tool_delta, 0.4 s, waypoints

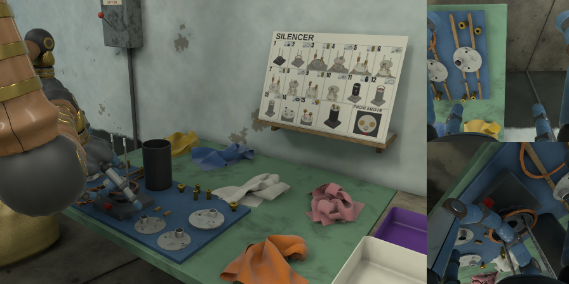R -286 469 909, 23 93 29, 57 -37 73, 0, tips 0 -7 162, 119 0 175, -1 9 163, -119 0 175. L -516 372 1138, 0 100 0, -99 0 -11, 195, tips 0 110 179, 110 0 179, 0 -110 179, -110 0 179. Base. Camera 540, 0 33 94, 100 0 0

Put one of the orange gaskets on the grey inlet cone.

R502499499500500500506t500494500i502500499m500506500r497500498 L500500500 B500500500
